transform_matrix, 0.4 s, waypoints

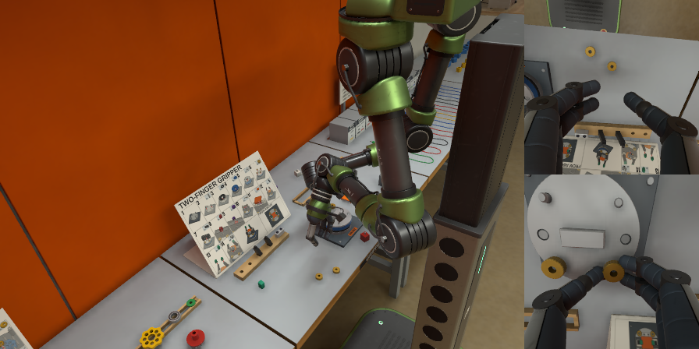R 375 -23 874, 0 1 -100, -16 99 1, 16, tips 0 -16 145, 12 17 147, -12 16 147. L 241 199 991, 0 0 -100, 0 100 0, 27, tips 0 23 145, 12 -21 146, -12 -22 147. Base. Camera -293 983 1883, 57 -60 -56, -76 -64 -10
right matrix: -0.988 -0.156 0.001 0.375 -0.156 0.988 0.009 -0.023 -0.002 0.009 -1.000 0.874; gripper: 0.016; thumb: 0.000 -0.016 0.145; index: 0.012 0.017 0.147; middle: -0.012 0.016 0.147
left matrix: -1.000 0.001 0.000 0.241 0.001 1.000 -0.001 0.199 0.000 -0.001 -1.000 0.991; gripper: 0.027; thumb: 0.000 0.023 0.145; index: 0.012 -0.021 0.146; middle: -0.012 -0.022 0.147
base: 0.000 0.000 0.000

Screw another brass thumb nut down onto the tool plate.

right matrix: -0.620 0.784 0.024 0.374 0.785 0.620 0.013 -0.022 -0.004 0.027 -1.000 0.874; gripper: 0.001; thumb: 0.000 -0.008 0.142; index: 0.012 0.010 0.145; middle: -0.012 0.009 0.144
left matrix: -1.000 0.001 0.000 0.241 0.001 1.000 0.000 0.199 0.000 0.000 -1.000 0.991
